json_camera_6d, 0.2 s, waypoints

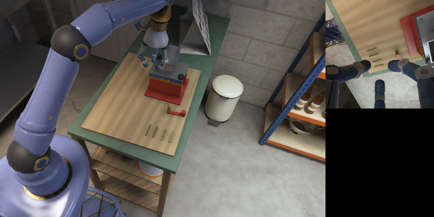R -40 -174 924, -16 69 71, 93 -15 35, 33, tips 0 -25 145, 21 12 145, -21 12 145. Base. Camera 938, 6 -61 -79
{"arm": {"position": [-0.040, -0.174, 0.924], "rotation": [-0.345, -0.710, 0.614, 0.926, -0.148, 0.349], "gripper": 0.033, "thumb": [0.000, -0.025, 0.145], "index": [0.021, 0.012, 0.145], "middle": [-0.021, 0.012, 0.145]}, "base": [0.000, 0.000, 0.000]}

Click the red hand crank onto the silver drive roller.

{"arm": {"position": [-0.016, -0.162, 0.943], "rotation": [-0.663, -0.623, 0.414, 0.734, -0.435, 0.521], "gripper": 0.026, "thumb": [0.000, -0.024, 0.145], "index": [0.019, 0.011, 0.145], "middle": [-0.020, 0.012, 0.144]}, "base": [0.000, 0.000, 0.000]}
